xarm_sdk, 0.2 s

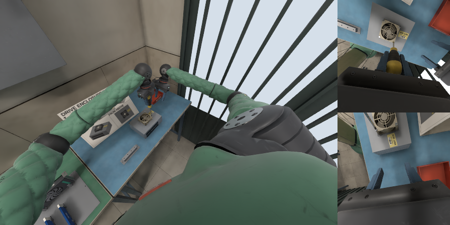R 683 -402 163, -12 41 -91, 96 28 0, 60. L 609 -271 258, 1 0 -100, 41 -91 0, 29. Base. Head -38 50. Camera 125 -55 772, 50 -39 -77, -62 -79 0
right.set_servo_cartesian([683.5, -402.0, 163.3, 179.8, -25.1, 106.5])
right.set_gripper_position(462)
left.set_servo_cartesian([608.8, -271.1, 257.5, 179.8, -0.4, 24.4])
left.set_gripper_position(223)
base.move(0.0, 0.0, 0.0)
head.move(-38.1, 49.9)

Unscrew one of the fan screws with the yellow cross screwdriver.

right.set_servo_cartesian([683.7, -401.7, 163.2, 179.8, -25.1, 106.5])
left.set_servo_cartesian([608.3, -270.4, 254.4, 179.7, 0.2, 37.0])
left.set_gripper_position(0)
base.move(0.0, -0.1, 0.0)
